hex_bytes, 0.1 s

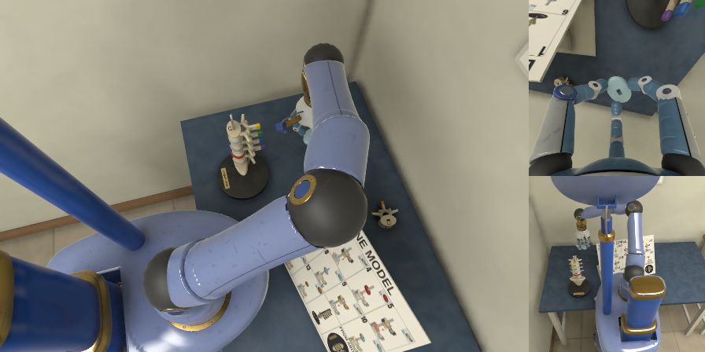R 93 763 460, 1 100 0, -3 0 100, 33, tips 0 -23 146, 23 13 146, -22 12 146. Base. Camera 1001, -3 91 42, 100 3 0

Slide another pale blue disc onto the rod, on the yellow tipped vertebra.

8FA83E7228018016D4DEC800800800800800800800800800800800800
